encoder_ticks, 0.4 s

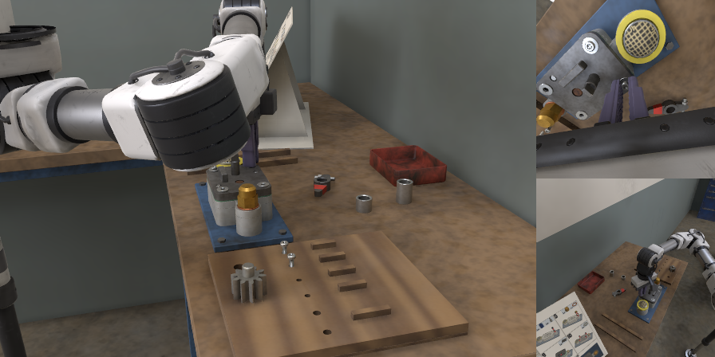R joints 59 95 -74 133 -75 97 -77, 573 48 79, 1 0 -100, 45 89 0, 10. Torso joints 482. Base. Camera 400 -822 383, 21 91 -36, 97 -24 -3
2720,3134,1203,3567,1190,3156,1168,10,482,0,0,2048

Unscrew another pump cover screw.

2722,3144,1204,3564,1201,3150,593,0,480,0,0,2048
